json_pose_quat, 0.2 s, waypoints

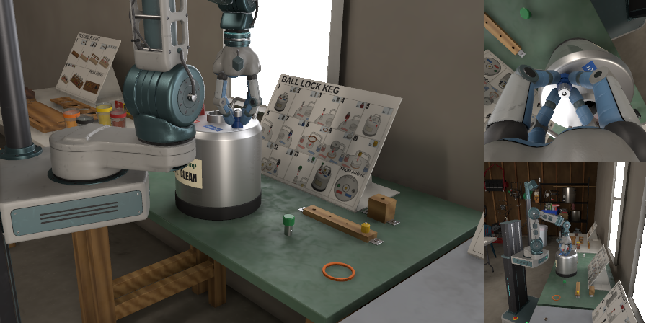R 405 55 243, 0 0 -100, -38 92 0, 23, tips 0 -23 157, 21 0 158, 0 18 158, -21 0 158. Base. Camera -64 -1020 554, 39 86 -34, 91 -41 1
{"arm": {"position": [0.405, 0.055, 0.243], "rotation": [0.002, 0.195, -0.981, -0.001], "gripper": 0.023, "thumb": [0.000, -0.023, 0.157], "index": [0.021, 0.000, 0.158], "middle": [0.000, 0.018, 0.158], "ring": [-0.021, 0.000, 0.158]}, "base": [0.000, 0.000, 0.000]}

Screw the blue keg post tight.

{"arm": {"position": [0.405, 0.054, 0.243], "rotation": [0.002, 0.152, -0.988, -0.001], "gripper": 0.009, "thumb": [0.000, -0.013, 0.153], "index": [0.006, 0.000, 0.151], "middle": [0.000, 0.007, 0.152], "ring": [-0.005, 0.000, 0.151]}}
